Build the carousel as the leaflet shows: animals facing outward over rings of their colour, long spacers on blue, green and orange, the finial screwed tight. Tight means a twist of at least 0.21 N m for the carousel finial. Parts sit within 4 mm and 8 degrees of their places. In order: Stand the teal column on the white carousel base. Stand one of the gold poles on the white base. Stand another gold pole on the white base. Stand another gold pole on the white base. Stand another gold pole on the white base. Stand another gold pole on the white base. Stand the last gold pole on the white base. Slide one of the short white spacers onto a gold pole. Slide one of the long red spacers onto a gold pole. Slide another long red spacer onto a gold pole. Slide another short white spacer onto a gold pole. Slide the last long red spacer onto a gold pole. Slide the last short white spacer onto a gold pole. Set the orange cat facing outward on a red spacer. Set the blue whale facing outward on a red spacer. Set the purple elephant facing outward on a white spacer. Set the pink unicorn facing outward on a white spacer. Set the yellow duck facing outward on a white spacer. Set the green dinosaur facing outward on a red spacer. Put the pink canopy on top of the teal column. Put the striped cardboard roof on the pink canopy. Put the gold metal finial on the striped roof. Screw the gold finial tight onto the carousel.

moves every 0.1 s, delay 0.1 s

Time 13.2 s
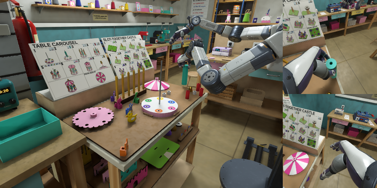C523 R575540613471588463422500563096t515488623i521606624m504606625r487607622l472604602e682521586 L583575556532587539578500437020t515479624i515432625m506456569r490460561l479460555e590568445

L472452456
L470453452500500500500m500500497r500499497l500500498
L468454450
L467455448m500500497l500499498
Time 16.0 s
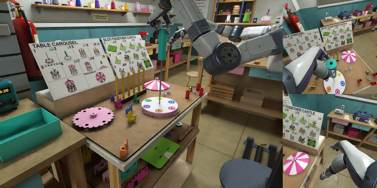C523 R575540613471588463422500563096t515488623i521606624m504606625r487607622l472604602e682521586 L527512469531586540578500438021t515479624i515433625m506455563r490458556l478458551e571531398

L500506500
L500507500
L500505500
hold
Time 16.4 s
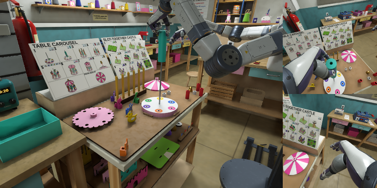C523 R575540613471588463422500563096t515488623i521606624m504606625r487607622l472604602e682521586 L527514469531586540578500438021t515479624i515433625m506455563r490458556l478458551e572533397

hold
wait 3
L500511500
L500523500
L500536500
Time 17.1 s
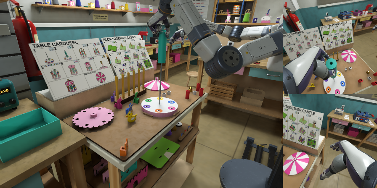C523 R575540613471588463422500563096t515488623i521606624m504606625r487607622l472604602e682521586 L527517469531586540578500438021t515479624i515433625m506455563r490458556l478458551e572534396

L500541500
L500545500
L500546500
L500546500
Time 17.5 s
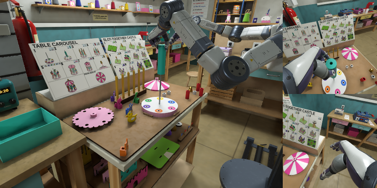C523 R575540613471588463422500563096t515488623i521606624m504606625r487607622l472604602e682521586 L527532469531586540578500438021t515479624i515433625m506455563r490458556l478458551e577542391

L500546500
L500546500
L500545500
L500546500
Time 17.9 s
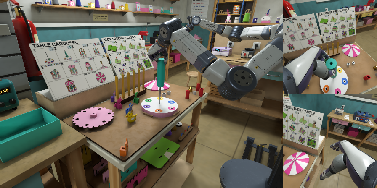C523 R575540613471588463422500563096t515488623i521606624m504606625r487607622l472604602e682521586 L527550469531586540578500438021t515479624i515433625m506455563r490458556l478458551e583550387

L500545500
L500543500
L500539500
L500533500
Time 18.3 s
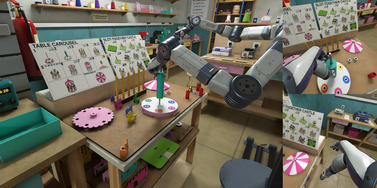C523 R575540613471588463422500563096t515488623i521606624m504606625r487607622l472604602e682521586 L527567469531586540578500438021t515479624i515433625m506455563r490458556l478458551e588557386

L500525500
L500514500
hold
hold
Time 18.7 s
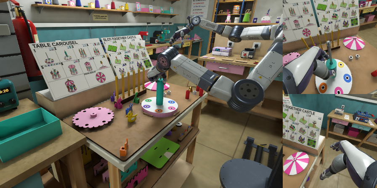C523 R575540613471588463422500563096t515488623i521606624m504606625r487607622l472604602e682521586 L527576469531586540578500438021t515479624i515433625m506455563r490458556l478458551e591561386

hold
hold
Lt500491499i501509498r500499500
L500500500499500501500t500499500i500501500r500500499
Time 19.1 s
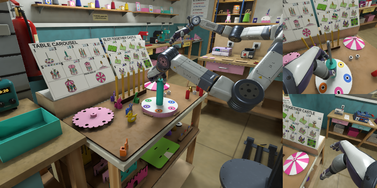C523 R575540613471588463422500563096t515488623i521606624m504606625r487607622l472604602e682521586 L527576469531586540578500438021t515479624i515433625m506455563r490458556l478458551e591561386

L500500500500500500500t500502500i500498500r500501500
L499498499t500504500i500496500r500501500
L493490494t500509500i500488500m500501503r500501502l500501501
L484481491t500509500i500488500m500501507r500501506l501503503
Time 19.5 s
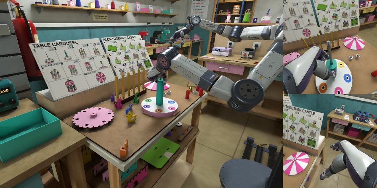C523 R575540613471588463422500563096t515488623i521606624m504606625r487607622l472604602e682521586 L527575469531586540578500438026t515483624i515429626m506455563r490459556l478458551e591561386

L471470496501500500500t500503500i500492500m500502508r500501505l501502505
L463465508501500499500t500499500i500498500m500501507
L467468531502500498500m500500505r500499504l500500502
L478475552t500498500l500499503
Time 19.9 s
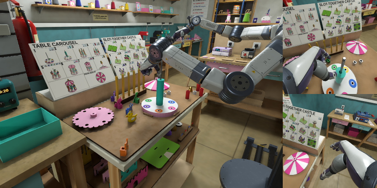C523 R575540613471588464422500563096t515488623i521606624m504606625r487607622l472604602e682521586 L516564469532585541578500438034t515487625i515419626m506457572r490460561l479461555e584555391

L495483567502500499500r500499503
L509488568502500499500r500500502l500500503
L521493561
L525495549501500499500r500501501
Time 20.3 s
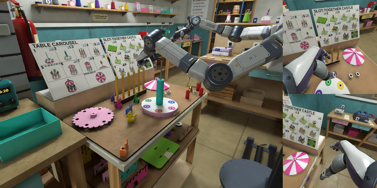C523 R575540613471588463422500563096t515488623i521606624m504606625r487607622l472604602e682521586 L514558491534584543578500438033t515486625i515420626m506456574r490459565l478460558e576552410

L524497537r500501501l501500501
L520498527501500499500
L512499515
L506500506501500500500
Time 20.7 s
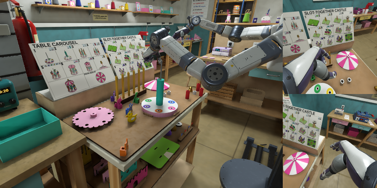C523 R575540613471588463422500563096t515488623i521606624m504606625r487607622l472604602e682521586 L523556507535583543578500438033t515486625i515420626m506456574r490460566l479461560e576554417

hold
hold
hold
hold
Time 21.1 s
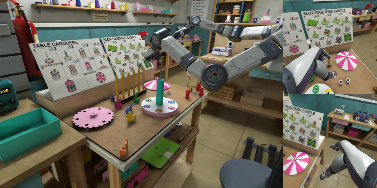C523 R575540613471588463422500563096t515488623i521606624m504606625r487607622l472604602e682521586 L524556508535583544578500438033t515486625i515420626m506456574r490460566l479461560e577555418

hold
B500505500
B500514500
B500526500
B500536500
L497501497 B500546501
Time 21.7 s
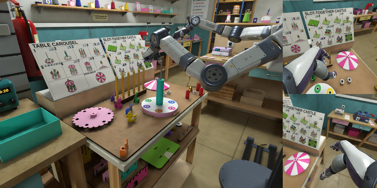C523 R572540610470588463422500563096t515488623i521606624m504606625r487607622l472604602e679521582 L521556505535583544578500438033t515486625i515420626m506456574r490460566l479461560e573555414

B500553501
B500561501
B500566500
B499569500
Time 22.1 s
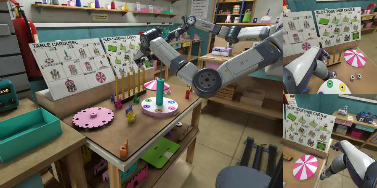C523 R558540593471588463422500563096t515488623i521606624m504606625r487607622l472604602e665521565 L507556487535583544578500438033t515486625i515420626m506456574r490460566l479461560e560554397

B499571501
B500572501
B501571501
R499501500 B500567500
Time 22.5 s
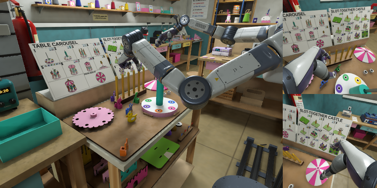C523 R540540569471588463422500563096t515488623i521606624m504606625r487607622l472604602e646521542 L489556464535583544578500438033t515486625i515420626m506456574r490460566l479461560e542554374

B500562501
B500557501
B500549501
B500541500
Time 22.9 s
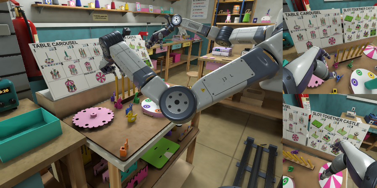C523 R522540548471588463422500562096t515488623i521606624m504606625r487607622l472604602e630521522 L472556443535583544579500438033t515486625i515420626m506456574r490460566l479461560e526554354

B500531500
B500520500
B500510500
hold
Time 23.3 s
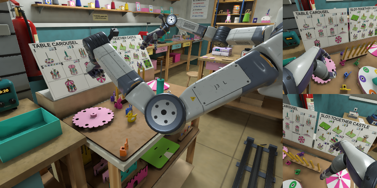C523 R513540537471588463422500562096t515488623i521606624m504606625r487607622l472604602e621521511 L463557432535583544579500438033t515486625i515420626m506456574r490460566l479461560e517554343

hold
hold
hold
hold
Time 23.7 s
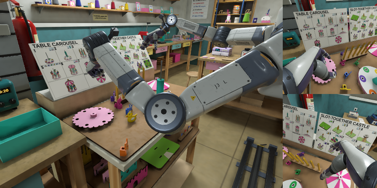C523 R514540538471588463422500563096t515488623i521606624m504606625r487607622l472604602e621521511 L464556432535583544579500438033t515486625i515420626m506456574r490460566l479461560e517554342

R500501499 L500501499
R500507500e500507500 L500507500e500507500
R501516501e500515500 L500515501e500516500
R500525501e500524500 L500525501e500524500
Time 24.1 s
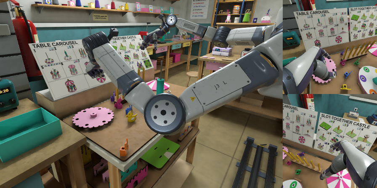C523 R514541537471588463422500562096t515488623i521606624m504606625r487607622l472604602e621522511 L463557431535583544579500438033t515486625i515420626m506456574r490460566l479461560e517555342

R499529501e500527500 L499529501e501527500
R499530500e500528500 L500531500e502527499
R500525500e500525500 L500526499e501524499
R500522499e500523500 L501523499e500523500
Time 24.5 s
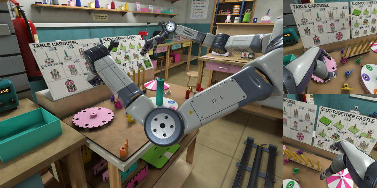C523 R513551537471588463422500563096t515488623i521606624m504606625r487607622l472604602e621532511 L463568432535583544579500438033t515486625i515420626m506456574r490460566l479461560e517565342

R500518500e500520500 L500517500e499521501
R500512500e499515500 L500511500e498516501
hold
L500500500
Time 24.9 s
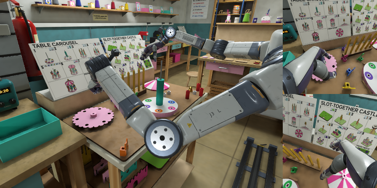C523 R513559537471588463422500563096t515488623i521606624m504606625r487607622l472604602e621539511 L463575432535583544579500438033t515486625i515420626m506456574r490460566l479461560e517573342

hold
hold
hold
L497504510t500492500i500509500
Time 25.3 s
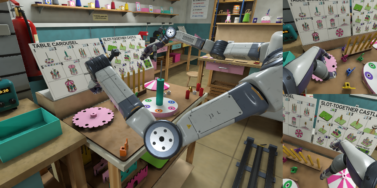C523 R514558537471588463422500562096t515488623i521606624m504606625r487607622l472604602e621540511 L463575432535583544579500438033t515486625i515420626m506456574r490460566l479461560e517573342

L495506522501500499500t500497500i500503500
L492508537502500499500t501491499i501509499m500500499r500499498l500500499
L489510546502500498500t500496500i500507500m500500501r500499500l500501500
L488512553502500498500i500506500
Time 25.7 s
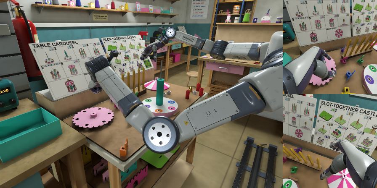C523 R514558537471588463422500562096t515488623i521606624m504606625r487607622l472604602e621540511 L462577439536582545578500438026t515481624i515425626m506456574r490460566l479461560e516572349

L489513555502500498500t500497500i500503500m500500501r500500501
L492514551502500499500t500499500i500503499
L495513544t500492499i501509498m500500498r500500499l500499499
L501512533501499500500t500498500i499500500m499500500r500501500l500499500
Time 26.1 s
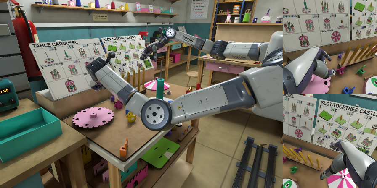C523 R513559537471588463422500563096t515488623i521606624m504606625r487607622l472604602e621540511 L458581457538580547578499437018t515477624i515431626m506457575r490459566l479462560e516567367

L505510524501499500500t500495499i500505499m500500499r500500499l500499499
L505507513t500502501i500496501m500500501r500500501l500500501
Lt500502500i500497500
hold
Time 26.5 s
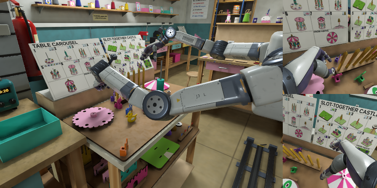C523 R514559537471588463422500562096t515488623i521606624m504606625r487607622l472604602e621540511 L459585469539579548578500438011t515473624i515436625m506457574r490460565l478461559e517565375

Lt500501500
hold
hold
L507508510
L515515520
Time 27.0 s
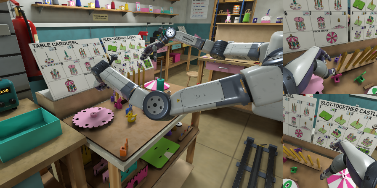C523 R514559537471588463422500562096t515488623i521606624m504606625r487607622l472604602e621540511 L459585469538579548578500438016t515475624i515432625m506457574r490460566l478461560e518566375

L519518525
L516514522
L509508512
L504504505
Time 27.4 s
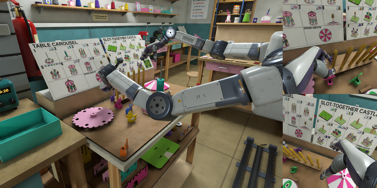C523 R514559537471588463422500563096t515488623i521606624m504606625r487607622l472604602e621540511 L465591478538579548578500438016t515475624i515432625m506457574r490460566l478461560e521568379

hold
hold
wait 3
Lt500495500i500503500
hold
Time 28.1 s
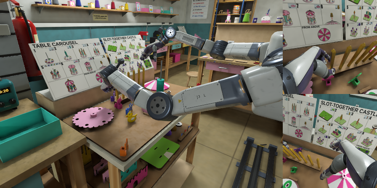C523 R514559537471588463422500562096t515488623i521606624m504606625r487607622l472604602e621540511 L466592478538579548578500438016t515475624i515432625m506457574r490460566l478461560e521569380

Lt500495500
Lt500496500i500503500
Lt500496500i500503500
Lt500496500i500503500
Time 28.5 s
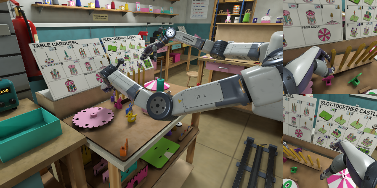C523 R514559537471588463422500562096t515488623i521606624m504606625r487607622l472604602e621540511 L466592478538579548578500438009t515469624i516435625m506457574r490460566l478461560e521569380

Lt500496500i500503500
Lt500496500i500503500
Lt500496500i500504500
Lt500496500i500504500
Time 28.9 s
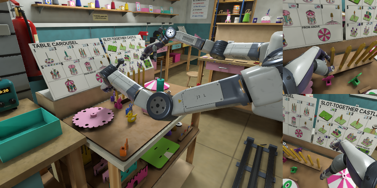C523 R514559537471588463422500562096t515488623i521606624m504606625r487607622l472604602e621540511 L466592478538579548578500438003t515465624i516438625m506457574r490460566l478461560e521569380

Lt499496500i500504500
Lt500499500i500501500
Lt500495498i501505498m500500499r500500499l501500499
Lt501491497i501508497m500500497r500500497l501500497
L500494500
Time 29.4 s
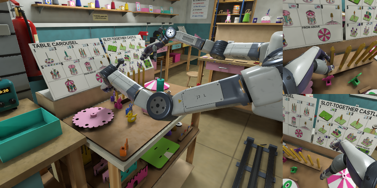C523 R514559537471588463422500562096t515488623i521606624m504606625r487607622l472604602e621540511 L466592478538579548578500438000t515463625i516441625m506457574r490460566l478461560e521569380

L500482500i501508498m500500497r500500497
L501466499m500500497r500500497l501500497
L504452498m500500497
L516450493m500500497r500500497
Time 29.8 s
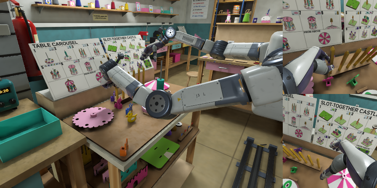C523 R513559537471588463422500562096t515488623i521606624m504606625r487607622l472604602e621540511 L466583478538579548579500438000t515462624i516441625m506456570r490460562l479461556e520567380

L536459486m500500497r500500497l500500498
L555476484e502524471
L565491489500501500500m500500497r500499497l500500498
L568503499
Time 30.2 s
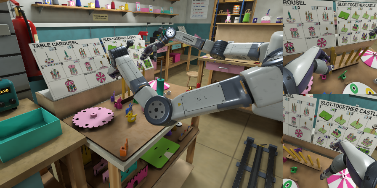C523 R514559537471588463422500562096t515488623i521606624m504606625r487607622l472604602e621540511 L480569474537579549579500439000t515462624i516441625m507456567r490460559l479461554e519569373

L566514509t501491497m500500497l500499498
L558521517
L546524520500502499500m500499498r499499499
L533525519
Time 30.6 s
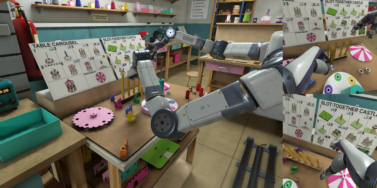C523 R514559537471588463422500562096t515488623i521606624m504606625r487607622l472604602e621540511 L504574477538579548578500438000t515462624i516441625m507456564r491459557l479460552e524580370

L521525514r499499499l500499499
L511519508
L504511503
hold
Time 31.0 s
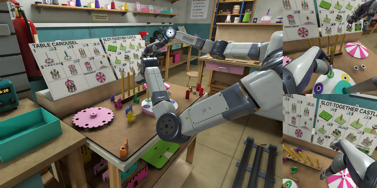C523 R514559537471588463422500562096t515488623i521606624m504606625r487607622l472604602e621540511 L511583482539579548578500437000t515462624i516441625m507455563r490458556l478459551e530585372

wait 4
L501500500
L501502499501499501500
L503504499503498503500
L503506498504498504500
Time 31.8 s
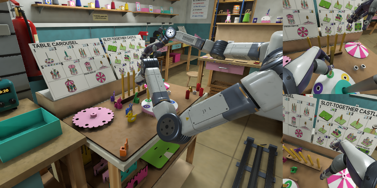C523 R514559537471588463422500562096t515488623i521606624m504606625r487607622l472604602e621540511 L512583482539579548578501437000t515462624i516441625m507455563r490458556l478459551e530586372

L503506498
L501506499
L500506500
L499507500
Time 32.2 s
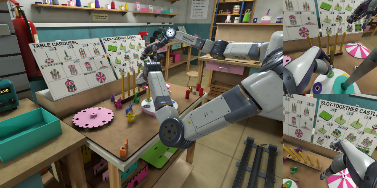C523 R514559537471588463422500562096t515488623i521606624m504606625r487607622l472604602e621540511 L513585481535578552579506438000t515462624i516441625m507455563r490458556l478459551e532589369

L500507500
L500507499
L500506500
L500506500
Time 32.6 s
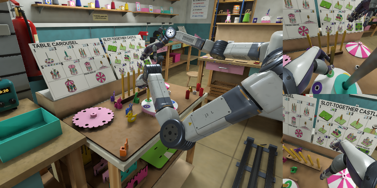C523 R514559537471588463422500562096t515488623i521606624m504606625r487607622l472604602e621540511 L513588481535578552579505438000t515462624i516441625m507455563r490458556l478459551e533590369

L500506500
L500506500
L500504500
hold
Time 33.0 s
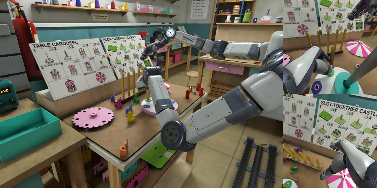C523 R514559537471588463422500562096t515488623i521606624m504606625r487607622l472604602e621540511 L513590481535578552579505438000t515462624i516441625m507455563r490458556l478459551e533590368

L500502500
hold
hold
L500502500499500501500t500496499i501504499
Lt499500500i500501500
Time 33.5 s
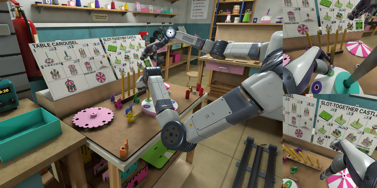C523 R514559537471588463422500562096t515488623i521606624m504606625r487607622l472604602e621540511 L513590481535578552579506438000t516462624i516441625m507455563r490458556l478459551e533590368

Lt500502500i500498500
L498502499500500499500t500504500i499496500
L493501491t500512500i499489500m500500502r500501502l500501501
L486500482t500512500i499490500m500499504r501503503l501502505
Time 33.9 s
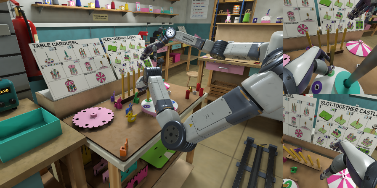C523 R514559537471588463422500562096t515488623i521606624m504606625r487607622l472604602e621540511 L513591481535579551579506438002t516464625i516439626m507455563r490458556l478459551e533591368

L472498477498500501500t500509500i500495500m500501504r500501506l500501504
L459497479496500502500t500503500m500501508l500501503
L445496488494500503500r500500504l500500502
L438497497493500502500r500500502
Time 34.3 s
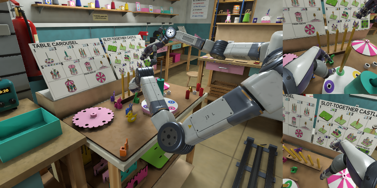C523 R514558537471588463422500562096t515488623i521606624m504606625r487607622l472604602e621540511 L500591473534581549579505438016t515475625i515431626m507456570r490460562l478460555e530588363

L437496504493500502500m499500502r500500502l501500502
L439497507493500503500m499500502r500500502
L447498509494500503500r500500502l500500502
L456500511495500503500m500500501r500500502l500500502
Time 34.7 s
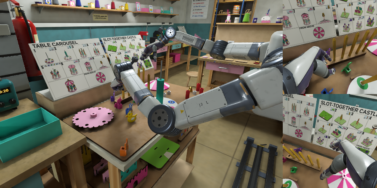C523 R514559537471588463422500563096t515488623i521606624m504606625r487607622l472604602e621540511 L476590474531586541578501438016t515475625i515431626m506456574r490460564l479461557e522576370

L473504514496500502500
L489508515497499502500
L499507512l501500501
hold
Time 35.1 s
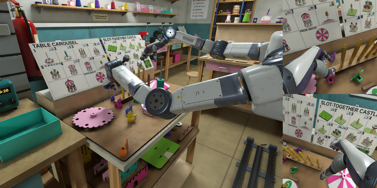C523 R513559537471588463422500563096t515488623i521606624m504606625r487607622l472604602e621540511 L467591478530588537578499437016t515475625i515431626m506456574r490460566l478461559e520566380

hold
hold
hold
hold
hold
